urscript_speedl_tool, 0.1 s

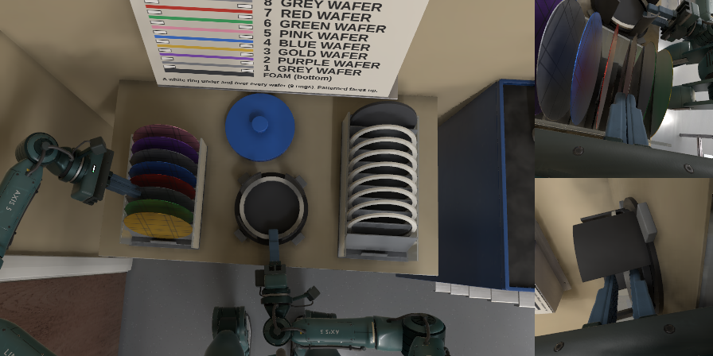R 12 1081 57, -4 14 99, 2 99 -14, 16. L -286 991 147, 69 67 -26, -6 -31 -95, 0. Base. Camera 1957, 0 98 17, 100 0 0

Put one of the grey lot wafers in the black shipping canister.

speedl(in_tool([-0.003, -0.001, -0.037, -0.60, 0.03, 0.03]), a=5) # right
rq_move(218) # right
speedl(in_tool([0.050, 0.024, -0.071, 0.10, 0.29, 0.11]), a=5) # left
rq_move(254) # left
set_base([0.000, 0.000, 0.00])
